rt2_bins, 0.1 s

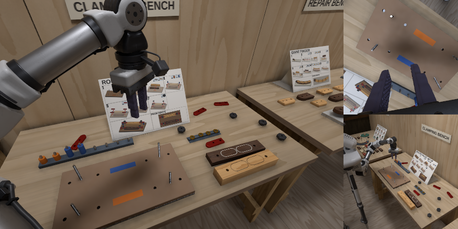R 635 -62 333, 0 0 -100, -74 68 0, 31. Base. Head -18 36. Camera 253 -28 582, 77 -26 -58, -32 -95 0

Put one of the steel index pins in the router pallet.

0 137 136 118 128 127 141 184 128 128 128 128 128
